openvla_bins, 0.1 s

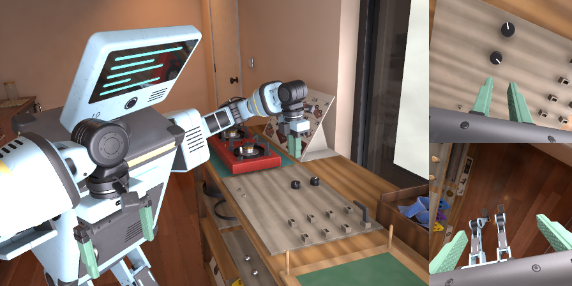R -166 193 601, 8 94 33, -62 31 -72, 110. L 270 32 1131, 11 93 35, 38 28 -88, 24. Base. Camera 1479, -8 -94 -33

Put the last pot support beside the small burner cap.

128 128 128 128 128 128 255 133 131 121 129 141 134 55 128 128 128
